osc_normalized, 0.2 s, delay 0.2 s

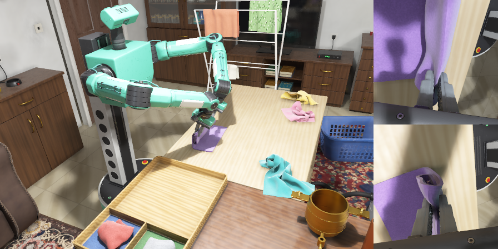R 545 -79 860, -34 -1 -94, -94 0 34, 11. L 538 102 857, -35 0 -94, -94 0 35, 7. Base. Camera 1141 -1219 1668, -43 75 -51, 88 46 -7

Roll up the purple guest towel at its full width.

[0.082, 0.011, -0.072, 0.008, 0.188, -0.001, 0.90, 0.104, 0.003, -0.078, -0.003, 0.195, 0.000, 0.92, 0.000, 0.000, 0.000]
